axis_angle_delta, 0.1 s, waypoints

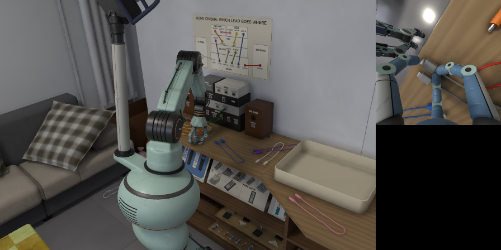R 408 259 8, -24 -3 -97, 97 10 -24, 27, tips 0 -49 142, 8 1 135, -7 0 135. Base. Camera -716 -866 923, 61 65 -45, 70 -71 -7

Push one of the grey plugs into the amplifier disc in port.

position: 0.0 0.0 3.2; gripper: 1.2; thumb: 0.0 0.0 0.0; index: -1.0 -0.1 -0.6; middle: 1.1 -0.2 -0.7
base: 0.0 0.0 0.0
